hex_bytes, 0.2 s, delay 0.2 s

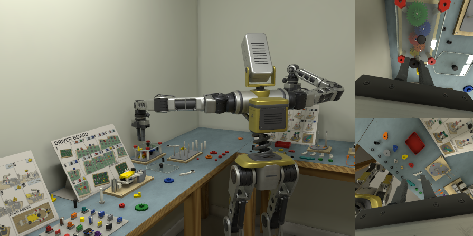R 733 308 2084, 0 100 0, 85 0 52, 33. L -232 492 1928, 0 100 0, 78 0 -63, 23. Base. Camera 629, 0 19 98, 100 2 0

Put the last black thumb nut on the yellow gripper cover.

800800800800800800B3B800800800800800800FFF6FA7FE877
